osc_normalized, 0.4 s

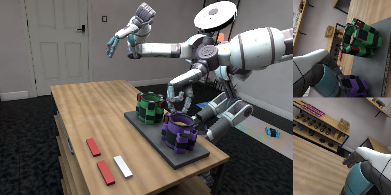R 732 19 259, 0 0 -100, 100 0 0, 119, tips 21 -13 152, 30 130 154, 6 130 155. L 601 464 137, 18 55 -82, -95 31 0, 10, tips 22 -36 153, 23 -80 155, 9 -54 85. Camera 980 1054 463, -34 -86 -39, -94 33 10

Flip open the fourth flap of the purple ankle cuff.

[0.000, 0.000, 0.000, 0.000, 0.000, 0.000, -1.00, 0.000, 0.000, 0.000, 0.000, 0.000, 0.000, 0.000, 0.000, 0.000, -0.015, -0.055, -0.011, 0.000, 0.000, 0.000, 1.00, 0.000, 0.000, 0.000, 0.000, 0.000, 0.000, 0.001, -0.001, -0.031]
